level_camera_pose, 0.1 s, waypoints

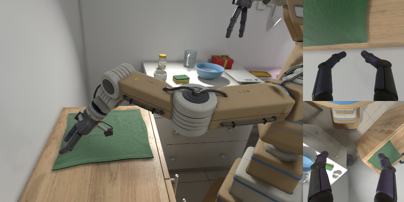R 331 128 803, -6 99 -8, -65 -10 -76, 126, tips 0 -74 146, 0 74 147. L -250 439 491, -65 75 -7, 11 0 -99, 38, tips 0 28 146, 0 -27 146. Camera 1304, 3 48 88, 100 -5 0
R583532451494599492435490424126t500500500i500500500 L437610373435575493511500401038t500500500i500500500

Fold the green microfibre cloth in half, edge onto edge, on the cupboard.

R583532451494600493436491424126 L435615370434575493511500401038i500499500
